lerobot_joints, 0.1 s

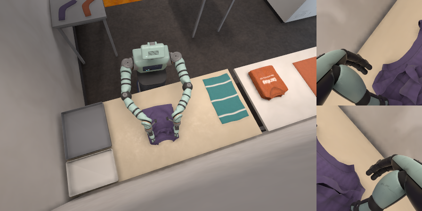R joints 99 33 -65 47 83 -69 50, 774 -110 78, 3 1 -100, 99 14 3, 57, tips 12 5 105, 18 74 106, 3 74 105. L joints 99 32 -66 50 79 -73 61, 766 96 79, 4 0 -100, -100 5 -4, 58, tips 13 -4 105, 18 -75 105, 3 -74 105. Torso joints 137. Base. Camera 968 -129 1430, -33 9 -94, 18 98 3
{"right_j1.pos": 98.6, "right_j2.pos": 33.4, "right_j3.pos": -65.1, "right_j4.pos": 47.2, "right_j5.pos": 83.4, "right_j6.pos": -68.5, "right_j7.pos": 50.0, "right_grip.pos": 70, "right_thumb_x.pos": 12.4, "right_thumb_y.pos": 4.9, "right_thumb_z.pos": 104.6, "right_index_x.pos": 18.2, "right_index_y.pos": 73.9, "right_index_z.pos": 105.6, "right_middle_x.pos": 3.4, "right_middle_y.pos": 74.3, "right_middle_z.pos": 105.3, "left_j1.pos": 98.9, "left_j2.pos": 32.2, "left_j3.pos": -65.5, "left_j4.pos": 50.1, "left_j5.pos": 79.4, "left_j6.pos": -73.0, "left_j7.pos": 61.2, "left_grip.pos": 72, "left_thumb_x.pos": 12.6, "left_thumb_y.pos": -4.3, "left_thumb_z.pos": 104.7, "left_index_x.pos": 17.5, "left_index_y.pos": -74.6, "left_index_z.pos": 105.5, "left_middle_x.pos": 3.3, "left_middle_y.pos": -74.5, "left_middle_z.pos": 105.4, "t1.pos": 136.9, "forward.pos": 0.0, "left.pos": 0.0, "turn_left.pos": 0.0}

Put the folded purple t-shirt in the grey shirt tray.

{"right_j1.pos": 98.6, "right_j2.pos": 32.6, "right_j3.pos": -65.4, "right_j4.pos": 46.2, "right_j5.pos": 84.0, "right_j6.pos": -70.1, "right_j7.pos": 50.9, "right_grip.pos": 75, "right_thumb_x.pos": 12.4, "right_thumb_y.pos": 2.8, "right_thumb_z.pos": 104.6, "right_index_x.pos": 18.1, "right_index_y.pos": 76.0, "right_index_z.pos": 105.7, "right_middle_x.pos": 3.4, "right_middle_y.pos": 76.3, "right_middle_z.pos": 105.3, "left_j1.pos": 98.5, "left_j2.pos": 31.8, "left_j3.pos": -65.2, "left_j4.pos": 49.2, "left_j5.pos": 80.7, "left_j6.pos": -74.1, "left_j7.pos": 61.1, "left_grip.pos": 78, "left_thumb_x.pos": 12.6, "left_thumb_y.pos": -1.3, "left_thumb_z.pos": 104.7, "left_index_x.pos": 17.5, "left_index_y.pos": -77.6, "left_index_z.pos": 105.5, "left_middle_x.pos": 3.3, "left_middle_y.pos": -77.5, "left_middle_z.pos": 105.4, "t1.pos": 136.9, "forward.pos": 0.1, "left.pos": 0.0, "turn_left.pos": 0.0}
